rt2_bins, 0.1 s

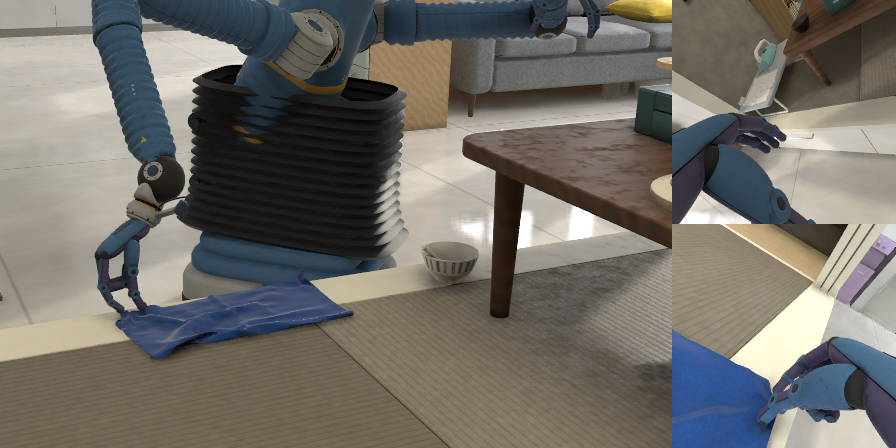R 110 -1066 27, 24 -17 -95, -67 -74 -3, 10, tips 15 22 144, 15 61 142, 6 34 79, -9 32 70. L 703 -28 426, 0 0 -100, -100 0 0, 116, tips 15 27 139, 23 -111 142, 6 -111 142, -10 -112 137. Camera 993 -2520 749, -31 90 -32, 94 33 2

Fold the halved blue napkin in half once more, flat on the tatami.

0 131 126 139 131 130 140 231 129 129 128 128 128 128 128 128 128 128 128 128 128 128 128 128 128 128 0 128 128 128 128 128 128 128 128 128 128 128 128
